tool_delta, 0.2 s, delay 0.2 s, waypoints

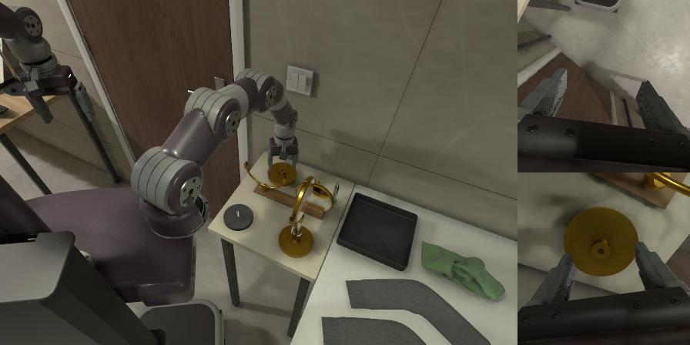R 89 833 800, 0 100 0, -100 0 -10, 80. L -477 472 626, 0 100 0, -100 0 -10, 94. Base. Camera 891, 0 74 68, 100 0 0

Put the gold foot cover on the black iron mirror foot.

R502495518500500500500 L500501500500500500500 B500500500
